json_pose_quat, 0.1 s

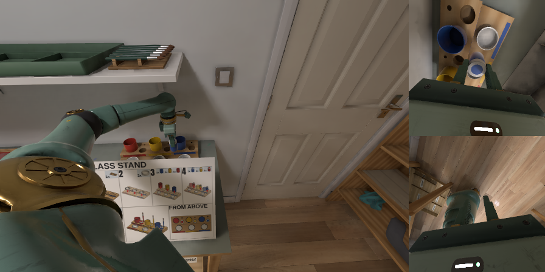R 361 -271 142, 5 0 -100, 0 -100 0, 30. L 435 544 137, 0 0 -100, -64 -77 0, 37. Base. Head 41 39. Camera 116 57 629, 58 51 -63, 66 -75 0
{"right": {"position": [0.361, -0.271, 0.142], "rotation": [0.001, 1.000, 0.001, 0.025], "gripper": 0.030}, "left": {"position": [0.435, 0.544, 0.137], "rotation": [0.000, -0.939, 0.343, 0.000], "gripper": 0.037}, "base": [0.000, 0.000, 0.000], "head": [0.722, 0.682]}

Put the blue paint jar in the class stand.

{"right": {"position": [0.361, -0.271, 0.143]}, "left": {"gripper": 0.031}, "base": [0.012, -0.012, 0.000]}
